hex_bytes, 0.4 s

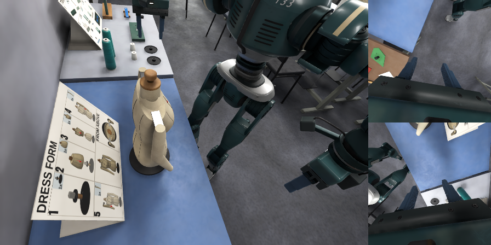R -72 321 638, 1 100 0, -99 1 -14, 62. L 336 364 147, 0 100 1, 87 0 49, 62. Base. Camera 704, 12 78 61, 99 -16 0

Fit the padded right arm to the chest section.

7F3806803800800800707800800800800800800708800800800
